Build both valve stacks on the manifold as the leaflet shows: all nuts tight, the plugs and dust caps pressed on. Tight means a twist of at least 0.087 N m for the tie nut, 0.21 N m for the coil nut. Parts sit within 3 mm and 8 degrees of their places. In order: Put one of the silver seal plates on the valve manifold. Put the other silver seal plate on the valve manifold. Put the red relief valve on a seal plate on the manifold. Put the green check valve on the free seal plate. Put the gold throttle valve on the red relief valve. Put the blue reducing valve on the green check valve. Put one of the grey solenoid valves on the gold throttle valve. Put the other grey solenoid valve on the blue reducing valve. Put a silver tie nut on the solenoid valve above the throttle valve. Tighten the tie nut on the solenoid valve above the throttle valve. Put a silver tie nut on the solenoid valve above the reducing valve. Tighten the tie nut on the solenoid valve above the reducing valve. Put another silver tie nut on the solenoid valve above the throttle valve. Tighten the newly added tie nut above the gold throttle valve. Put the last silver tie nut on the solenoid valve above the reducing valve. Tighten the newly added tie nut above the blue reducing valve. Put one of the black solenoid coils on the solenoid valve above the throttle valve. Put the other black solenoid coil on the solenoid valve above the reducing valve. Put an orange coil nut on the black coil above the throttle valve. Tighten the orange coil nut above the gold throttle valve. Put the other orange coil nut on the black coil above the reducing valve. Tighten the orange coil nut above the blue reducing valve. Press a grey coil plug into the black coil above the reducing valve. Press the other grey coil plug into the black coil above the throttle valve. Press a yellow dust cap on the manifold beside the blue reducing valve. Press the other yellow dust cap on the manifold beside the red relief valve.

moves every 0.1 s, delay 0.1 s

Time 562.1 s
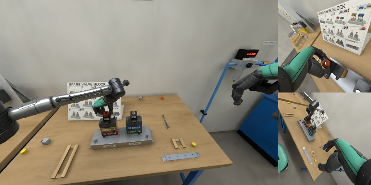C532 R575538296501600500441500580054t515513624i524581625m506581625r490540566l479539560e628546229 L456596349500600502591501459027t515473624i524431625m506431625r490460565l479461559e412544285

Lt501490498i499508498m500507498r500500497
Lt500489497i499509498r500499498l500500498
Lt501487497
Lt501486497m500507498r500499498
Lt501485496i499509498l500499499
Lt501484496m500508498
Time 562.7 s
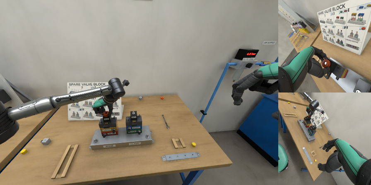C532 R575538296501600500441500580054t515513624i524581625m506581625r490540566l479539560e628546229 L455596349500600502591501459025t515472624i524433625m506432625r490459561l479460556e412544285

L500500500499504500500t501483495i498510497m500508497
L500499500499510501500t501482495i498511497m500509497l500500499
L500499500499517501500t501481494r500500499
L500499500500521500500t501479494i498512497m500509497
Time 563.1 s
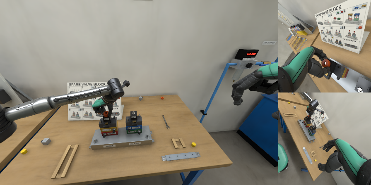C532 R575538296501600500441500580054t515513624i524581625m506581625r490540566l479539560e628546229 L455596349499600501585501447025t516472624i524433625m506433625r490459560l478460554e409543283

L500499500500523499500
L500499500500523499500t501477493i498513497m499511496r500499499l501500499e481495488
L500499500500523500500t502476492
L500500500500523500500
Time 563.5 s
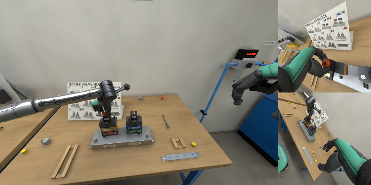C532 R575538296501600500441500580054t515513624i524581625m506581625r490540566l479539560e628546229 L455595349499600501563501422024t515472624i524433626m506433625r490458559l479460554e402542279

L500500500500523500500t502474490i499514495m500512495r499500499l500499499
L500499500500523499500
L500499500500523499500t502472490i498515495m500513495e484497486
L500499500501523500500t502471489r500499499
